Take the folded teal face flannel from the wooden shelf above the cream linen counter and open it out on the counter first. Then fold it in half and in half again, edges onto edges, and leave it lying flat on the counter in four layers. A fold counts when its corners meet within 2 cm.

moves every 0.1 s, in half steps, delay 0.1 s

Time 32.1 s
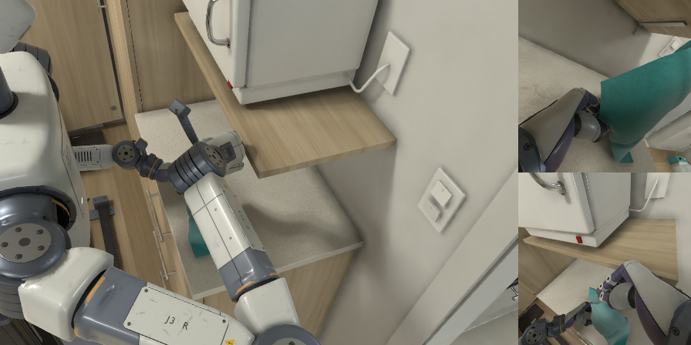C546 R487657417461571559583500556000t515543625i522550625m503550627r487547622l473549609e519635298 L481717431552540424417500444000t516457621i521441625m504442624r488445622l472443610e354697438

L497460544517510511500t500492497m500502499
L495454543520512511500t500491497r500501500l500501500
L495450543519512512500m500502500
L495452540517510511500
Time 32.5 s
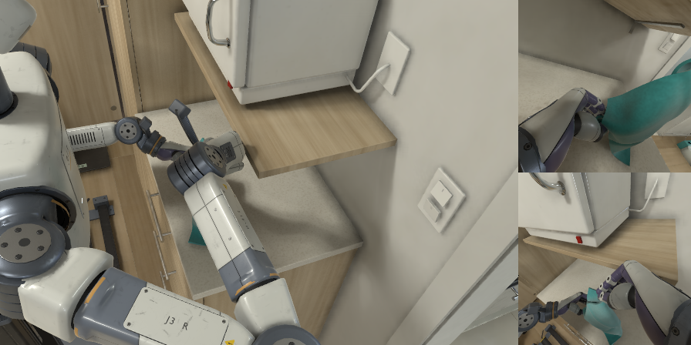C546 R487657416461571559583500556000t515543625i522550625m503550627r487547622l473549609e519635298 L479709439543553427413501450000t516457622i521442625m504443624r488445622l472443610e356697448

L498470526513506507500
L499486510i499509497m500502499
L500498500t500491496r500501500
hold
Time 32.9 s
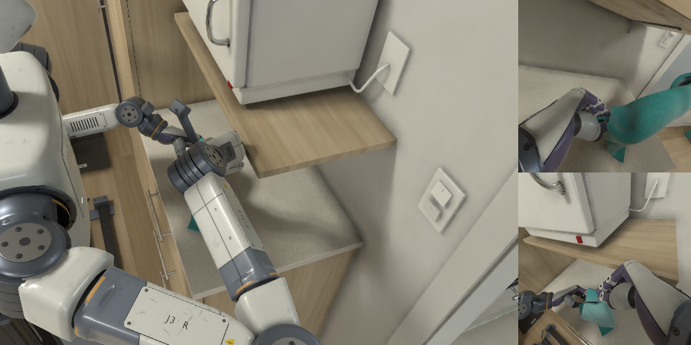C546 R487657417461571559583500556000t515543625i522550625m503550627r487547622l473549609e519635298 L479704444538559429412500453000t516457622i521442625m504443624r488446622l472444610e359695456

hold
hold
hold
hold
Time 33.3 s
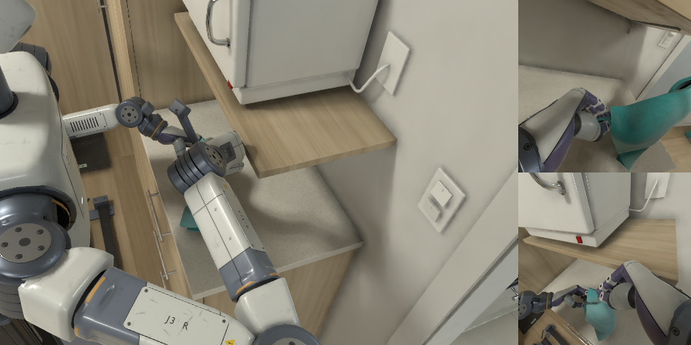C546 R487657417461571559583500556000t515543625i522550625m503550627r487547622l473549609e519635298 L479704444538559429412500453000t516457622i521442625m504443624r488446622l472444610e359695456

hold
hold
hold
hold
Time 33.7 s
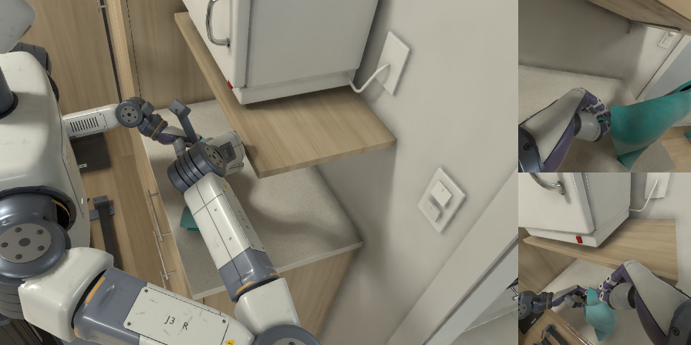C546 R487657416461571559583500556000t515543625i522550625m503550627r487547622l473549609e519635298 L479704444538559429412500453000t516457622i521442625m504443624r488446622l472444610e359695456

hold
hold
hold
R503502486500498500500 L497482506507512504500
R504504470500496500500 L493464510517522508500
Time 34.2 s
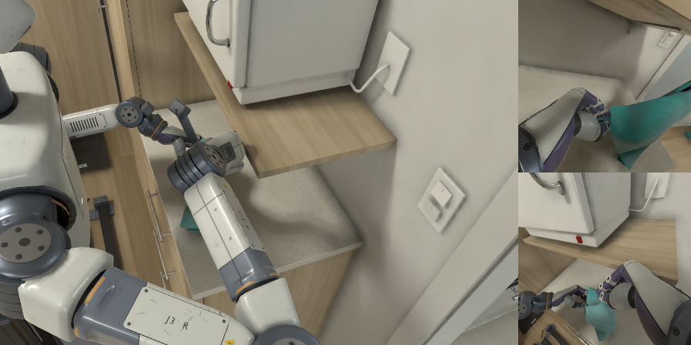C546 R487657416461571559583500556000t515543625i522550625m503550627r487547622l473549609e519635298 L479704444538559429412500453000t516457622i521442625m504443624r488446622l472444610e359695456

R505506460500494500500 L493452513523528508500
R503508459499492501500 L493452510523528508500
R505510457501492501500 L493448510524528507500
R506512459503492503500 L489444509524528507500
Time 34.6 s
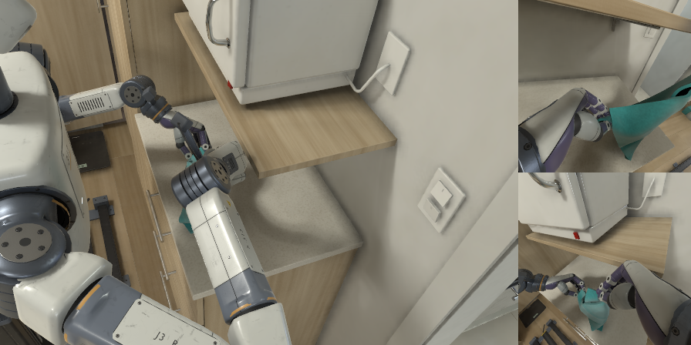C546 R488658409458571557580500560000t515543625i522550625m503550627r487547622l473549609e515635289 L477696446522571433405501470000t516457622i521442625m504443624r488447622l472444610e364691471

R508518457509492503500 L487438504526528502500e538462570
R509524459513490504500 L484430502525528499500e538462564
R510528457516490504500 L484426499525528497500
R512530459517490505500 L484424496524528495500
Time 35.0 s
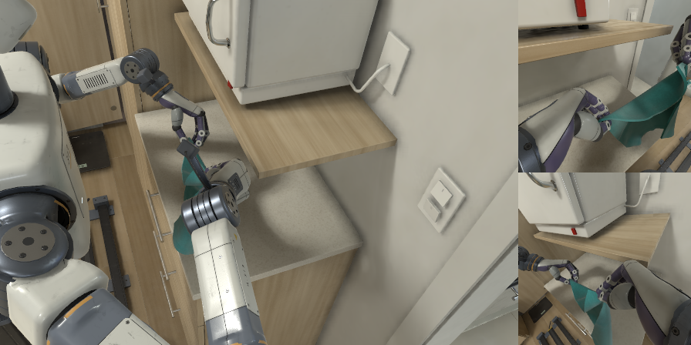C546 R489662401453566558577498564000t515543625i522550625m503550627r487547622l473549609e507635276 L473684447509582444401503489000t516457622i521442625m504443624r488447622l472444610e371683485

R512532459517488505500 L484422496525528494500
R513530463517490505500 L484426496523526494500
R509518476511494503500m501492496 L489452497515518495500
R505508489
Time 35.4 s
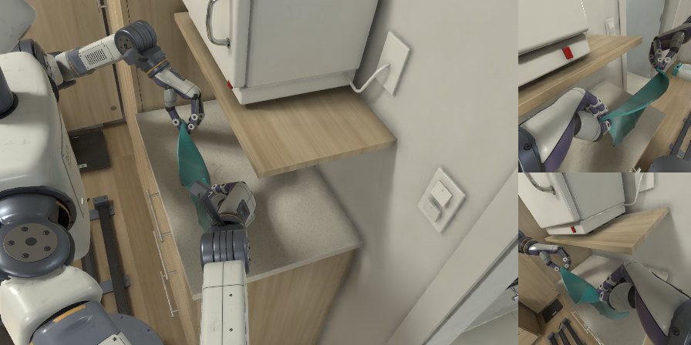C546 R492667393447558562572493569000t515543625i522550626m503550627r487547622l473549609e498635265 L470669447504590457401508507000t516457622i521442625m504444624r488447622l472444610e379673497

hold
hold
hold
hold
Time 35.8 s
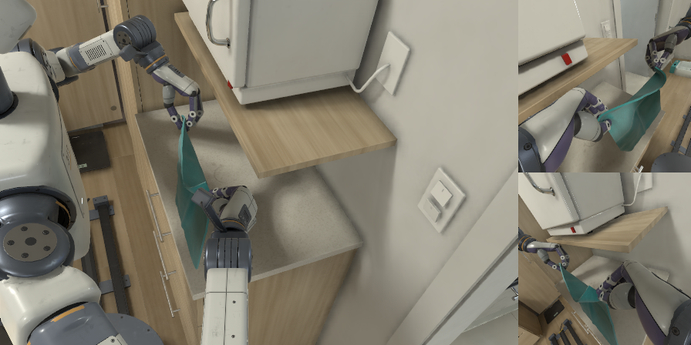C546 R492667393446557562572492569000t515543625i522550625m503550627r487547622l473549609e497634264 L470668447503591458401508510000t516457622i521442625m504444624r488447622l472444610e380671498

R500500500
hold
hold
hold
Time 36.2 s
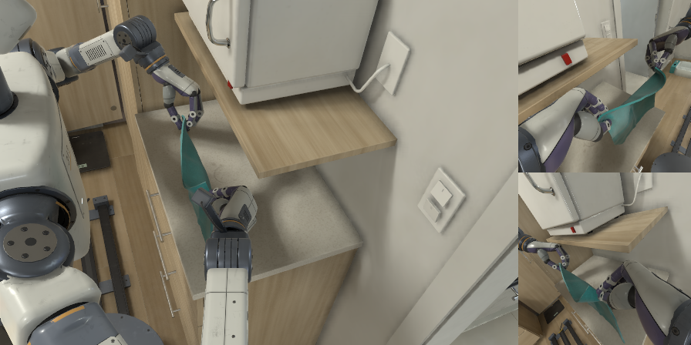C546 R492667393447557562572492569000t515543625i522550625m503550627r487547622l473549609e497634264 L470668447503591458401508509000t516457622i521442625m504444624r488447622l472444610e380671498

hold
hold
hold
hold
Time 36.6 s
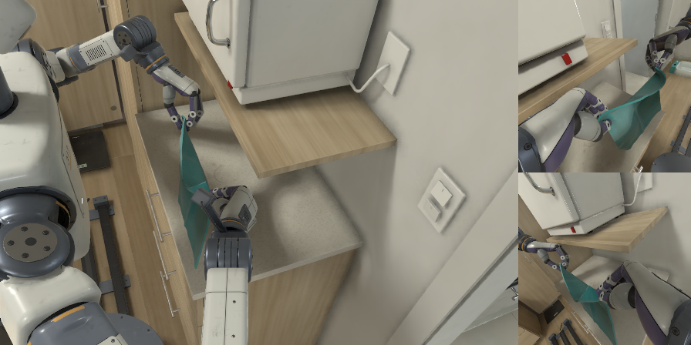C546 R492667393447557562572492569000t515543625i522550625m503550627r487547622l473549609e497634264 L470668447503591458401508509000t516457622i521442625m504444624r488447622l472444610e380672498

hold
hold
hold
hold
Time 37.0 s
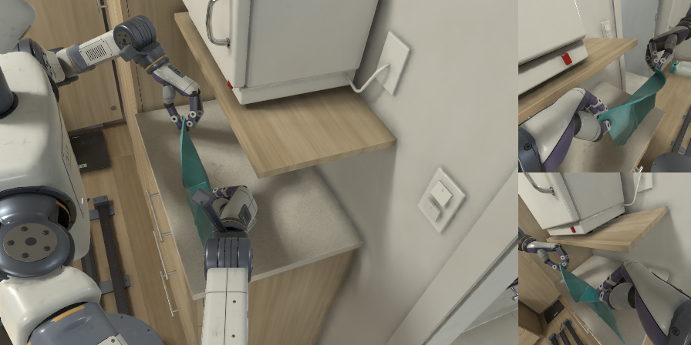C546 R492667393446557562572492569000t515543625i522550625m503550627r487547622l473549609e497634264 L470668447503591458401508509000t516457622i521442625m504444624r488447622l472444610e380672498

hold
hold
hold
hold
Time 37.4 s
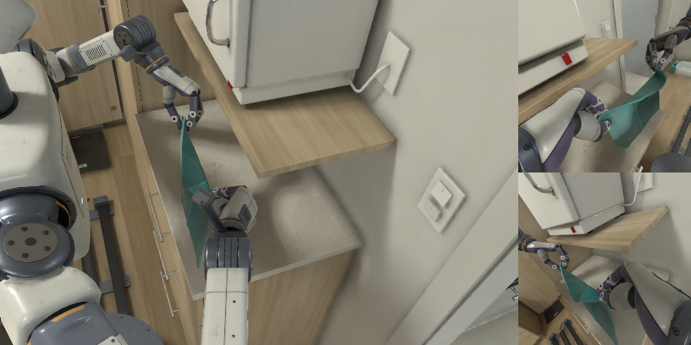C546 R492667393446557562572492569000t515543625i522550625m503550627r487547622l473549609e497634264 L470668447503591458401508509000t516457622i521442625m504444624r488447622l472444610e380672498

hold
hold
hold
hold
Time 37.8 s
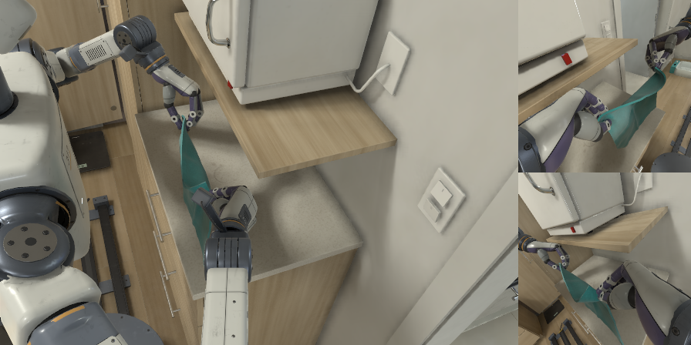C546 R492667393446557562572492569000t515543625i522550625m503550627r487547622l473549609e497634264 L470668447503591458401508509000t516457622i521442625m504444624r488447622l472444610e380672498

hold
hold
hold
hold
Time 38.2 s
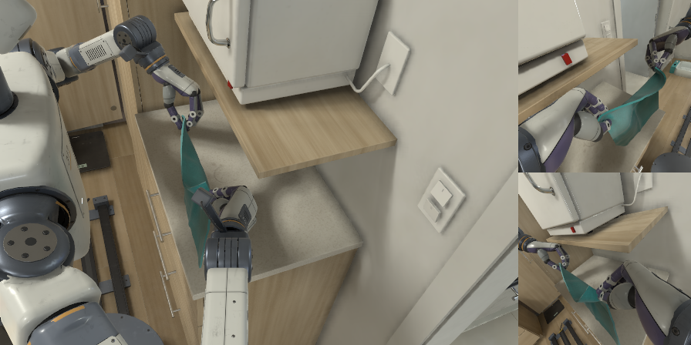C546 R492667393446557562572492569000t515543625i522550625m503550627r487547622l473549609e497634264 L470668447503591458401508509000t516457622i521442625m504444624r488447622l472444610e380672498

hold
hold
hold
hold
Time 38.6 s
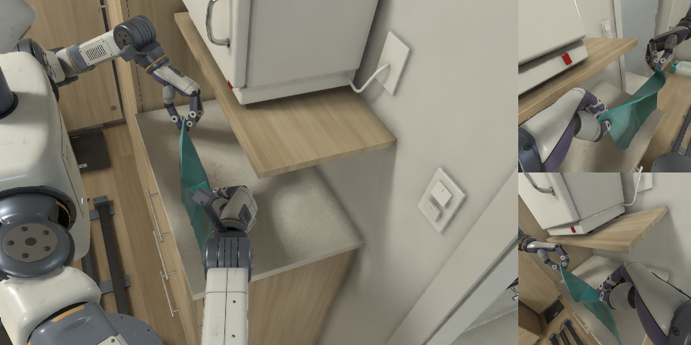C546 R492667393446557562572492569000t515543625i522550625m503550627r487547622l473549609e497634264 L470668447503591458401508509000t516457622i521442625m504444624r488447622l472444610e380671498

hold
hold
hold
hold
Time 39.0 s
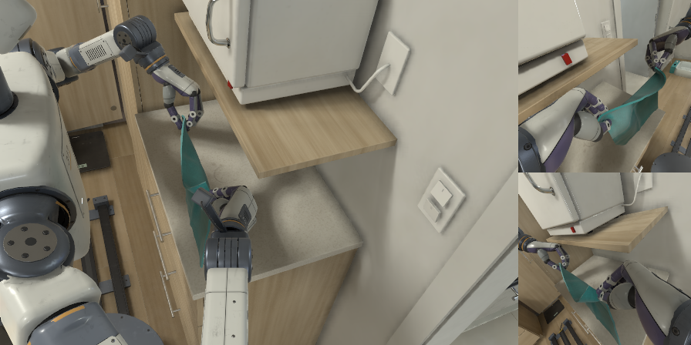C546 R492667393446557562572492569000t515543625i522550625m503550627r487547622l473549609e497634264 L470668447503591458401508509000t516457622i521442625m504444624r488447622l472444610e380671498

hold
hold
hold
hold
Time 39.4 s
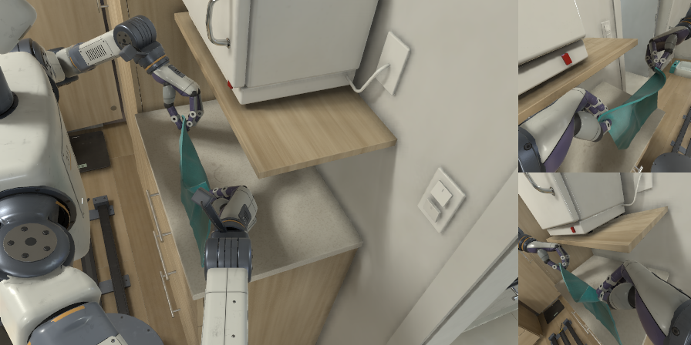C546 R492667393446557562572492569000t515543625i522550625m503550627r487547622l473549609e497634264 L470668447503591458401508509000t516457622i521442625m504444624r488447622l472444610e380672498

hold
hold
hold
hold
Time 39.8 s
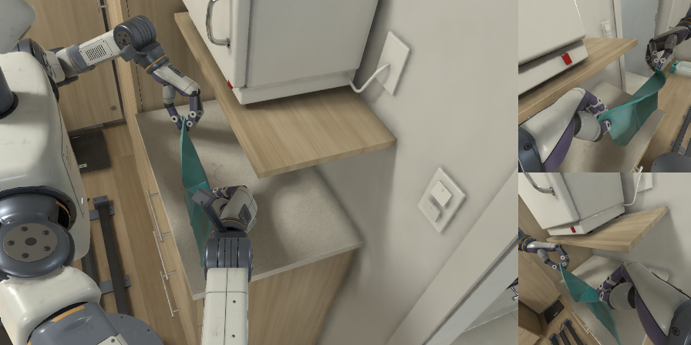C546 R492667393446557562572492569000t515543625i522550625m503550627r487547622l473549609e497634264 L470668447503591458401508509000t516457622i521442625m504444624r488447622l472444610e380672498

hold
hold
hold
hold
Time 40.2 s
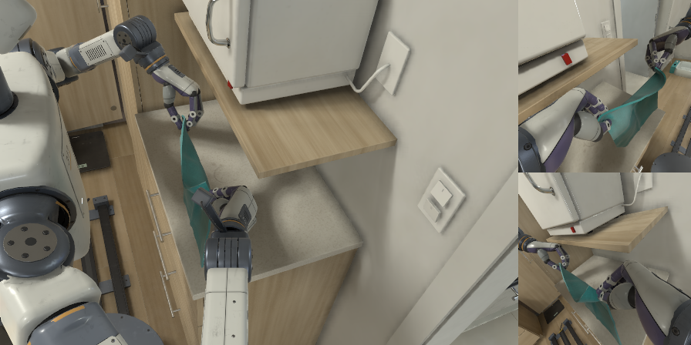C546 R492667393446557562572492569000t515543625i522550625m503550627r487547622l473549609e497634264 L470668447503591458401508509000t516457622i521442625m504444624r488447622l472444610e380672498

hold
hold
R480504492495500514500e499488496 L481502493495500514500
R459508482488500527500 L460508487489500529500
R447512477485500536500 L449512481487500537500
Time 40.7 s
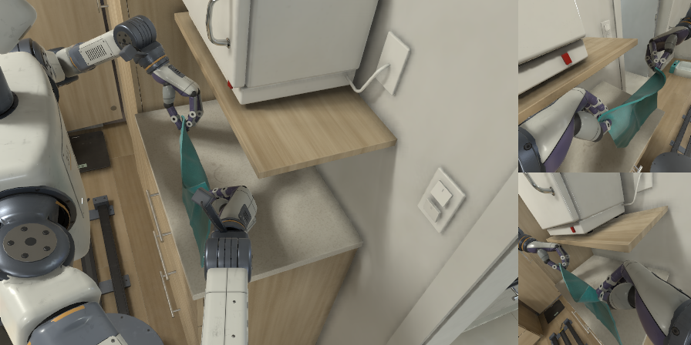C546 R491668392445556562572495569000t515543625i522550625m503550627r487547622l473549609e497634264 L469669447501590457401505509000t516457622i521442625m504444624r488447622l472444610e380671499

R447516477484500534500 L449516481484500537500
R456524480485500530500 L457522484486500531500
R464534485488500524500 L464532488489500526500
R476546491492500517500 L474546492493500519500
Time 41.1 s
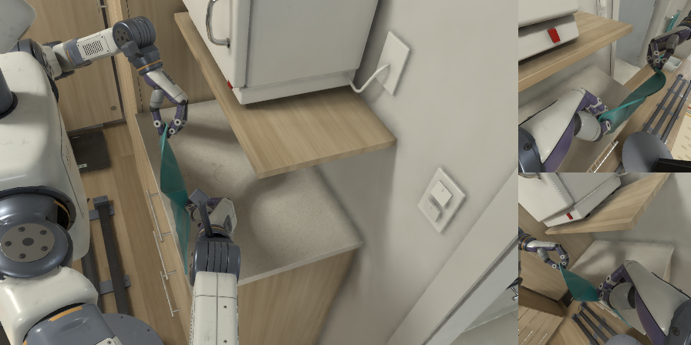C546 R480671388433549557571518568000t514543625i522550626m503550627r487547622l473549609e495633262 L458671443480584449402483510000t516457622i521442625m504444624r488447622l472444610e378668500

R483554495496498510500 L483554495e473522477
R499554499 L499556499
R513552504501500496500 L513552504503500494500
R531542514507500479500 L530542512510500481500
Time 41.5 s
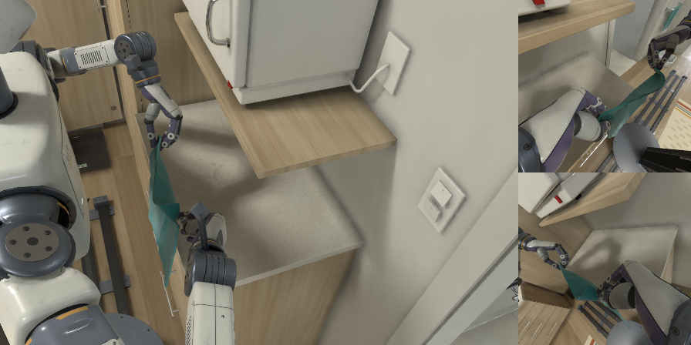C546 R477680386429545554569526568000t514544625i522550626m503550627r487547622l473549609e495636262 L455681442474580446404475510000t516457622i521442625m504444624r488447622l472444610e373671496

R546534519512500464500 L543532519515500467500
R556526523513500457500 L553526523516500460500
R561526523515500456500 L560526524516500457500
R566528524515500459500 L563530524516500460500
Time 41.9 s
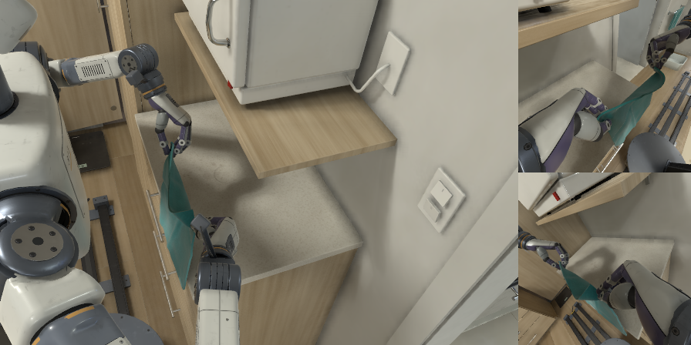C546 R485688390438554557572508569000t514544625i522550626m503550627r487547622l473549609e497640265 L463688445488587452401492509000t516457622i521442625m504444624r488447622l472444610e370676492

R567534526513502463500 L564536526516500463500
R567540526512502464500 L564540526515500464500
R566544524511502466500 L564544526512500467500
R563546524508502474500 L564548526509500476500
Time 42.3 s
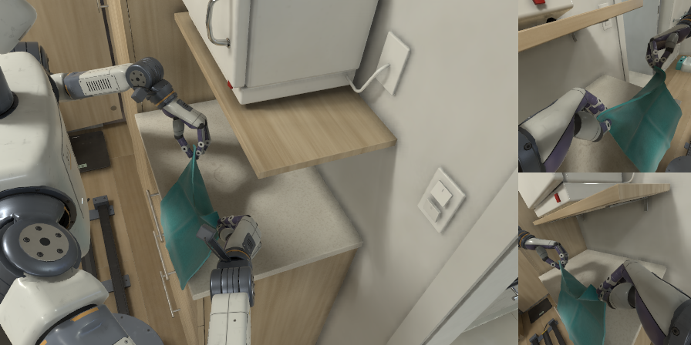C546 R498694395454563563571483569000t514544624i522550626m503549627r487547622l473549609e498648269 L476695450511592462402516510000t516457622i521442625m504444624r488447622l472444610e371682486

R563550524504502484500 L566552527507498484500e535534475
R563558524499500496500 L567556528501498496500e552530483
R563562524494500506500 L570560528496500507500e566526492
R561562526493502510500 L570562528495500511500
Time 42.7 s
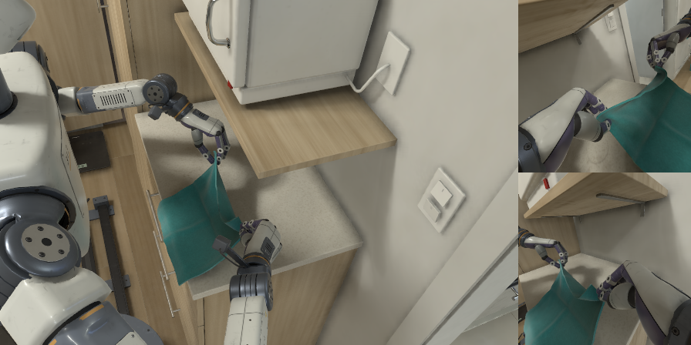C546 R511704400462566565568472568000t514544624i522550626m503549627r487547622l473549609e502653276 L489705456522591466404527511000t516457622i521442625m504444624r488447622l472444610e377689481

R561560526492502511500 L570560528495500514500
R560554524490502513500 L566554527493498516500
R560546524489502514500 L563546527493498519500
R560542524488502516500 L560540524493500519500
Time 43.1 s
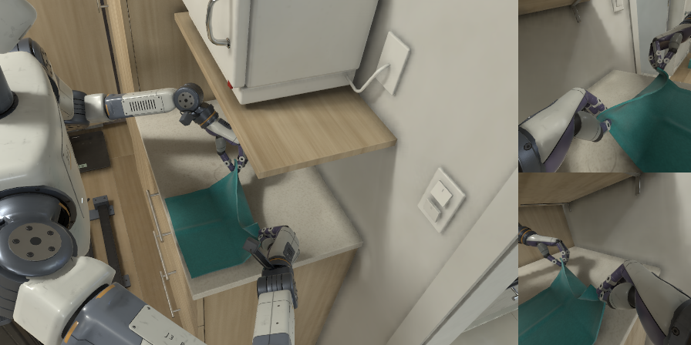C546 R522716405457566562570481569000t514544624i522550626m503549627r487547622l473549609e513647290 L502717461513591462402518510000t516457622i521442625m504444624r488447622l472444610e392692481

R560538524489500517500 L560536524493500519500
R561536523489500517500 L560534524492500520500
R557532521489500517500e520486589 L556532523493500519500
R538520515e508498552 L536520515496500513500
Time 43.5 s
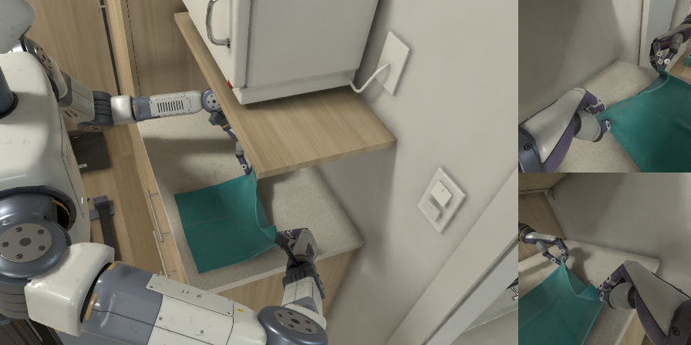C546 R534724409450564558572494569000t514544624i522550626m503549627r487547622l473549609e521640309 L514725465501590457401505509000t516457622i521442625m504444624r488447622l472444610e409691481

R516508507496502504500e503502523 L514508505
hold
hold
hold
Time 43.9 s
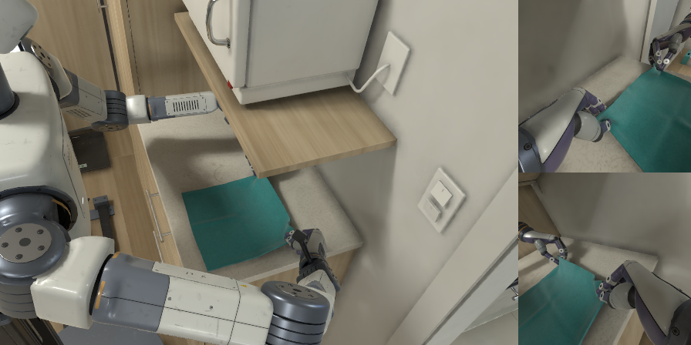C546 R539727411447564556572500569000t514544624i522550626m503549627r487547622l473549609e522639316 L518727467495589455400500510000t516457622i521442625m504444624r488447622l472444610e416690480

hold
L501502501
R501500499 L500502503
L500502503
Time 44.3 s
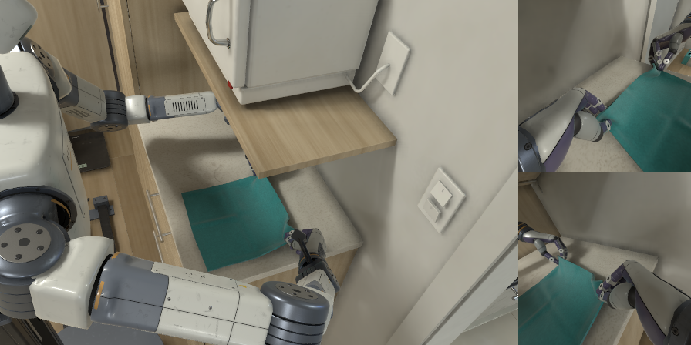C546 R539727411447564556572500569000t514544624i522550626m503549627r487547622l473549609e522639316 L518727467496589455400500509000t516457622i521442625m504444624r488447622l472444610e416690480

hold
hold
hold
hold
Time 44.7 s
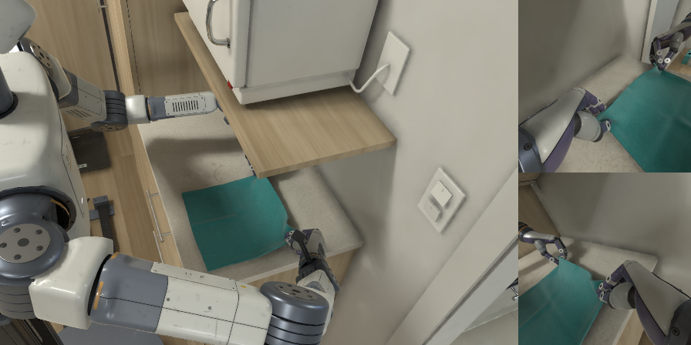C546 R539727411447564556572500569000t514544624i522550626m503549627r487547622l473549609e522639316 L518728468496589455400500509000t516457622i521442625m504444624r488447622l472444610e416690480

hold
R503504497 L500502500
R506508494 L499504501t500491497
R506508494t502509496i498497498m501500498r499506500l498506501 Lt500498499i500503499m500497501r500495500l500496500
Rt501491500i500510501m500512501r500514501l498514501 Lt499511502i500494500m500490502r500491500l499489500
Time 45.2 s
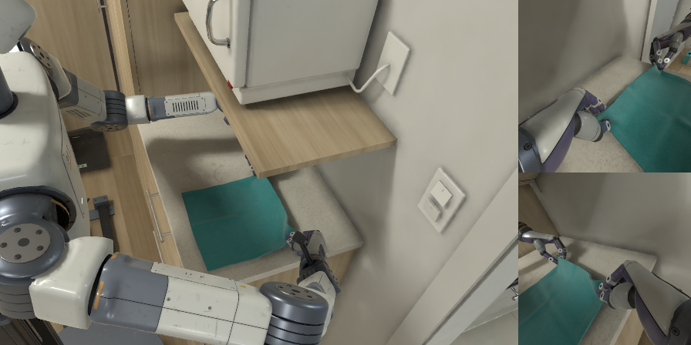C546 R539727410447564556573500569000t514545624i522550626m504546625r487547622l473549609e522640316 L518728468496589455400500509000t516457622i521442625m504444624r488446622l472444610e416690480

Rt501478501i499518500m500522501r499522500l498523501 Lt499520502i500487500m500485501r500486500l499485500
Rt501478501i500517501m500517501r500516500l499520500 Lt499521502i500486500l501488500
Rt500484500i499514499m501514499r501509499l499514499 Lt500513501i500491500m500493500r500490500l501492499
Rr501506499l500507499 Li500497500r500494500
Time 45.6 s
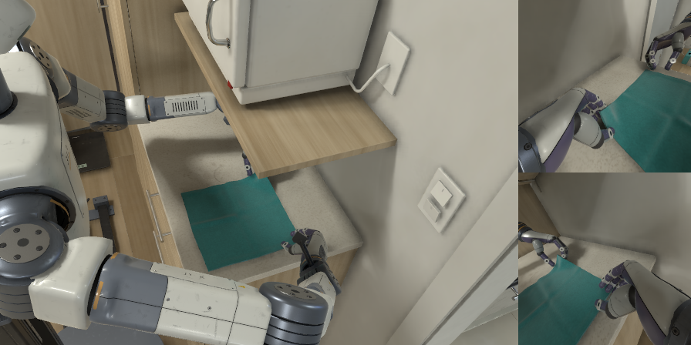C546 R539727410447564556573500569027t515526625i521568626m504566626r487568622l473570610e522640316 L518728468496589455400500509031t515476624i521429625m504430625r488433622l472429610e416690480

Rl500508498 Lt500501500
Ri500501500r500503500
R500500500l499502500
R501500496499500499500l499497501 L499498504
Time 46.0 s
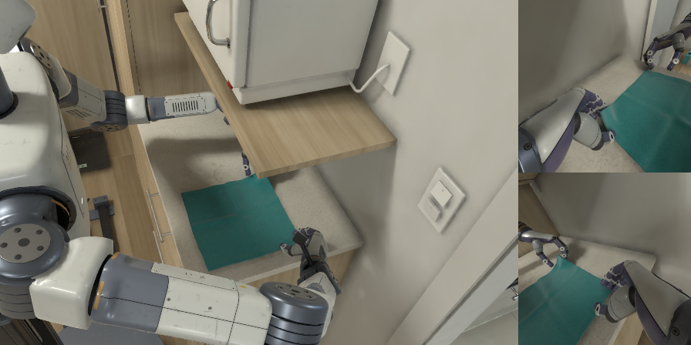C546 R539728410447564556572500569036t515522624i521572625m504572625r488572621l473579608e522640316 L518728468496589455400500509035t515478624i521428625m504428625r488428622l472426609e416690480

R507494476496500490500 L489494526503500494500
R512488453493500479500l500496501 L480488547504498490500
R507484443488502472500l500498500 L466486550507498487500
R495484448485502469500l500499500 L458486538510496487500
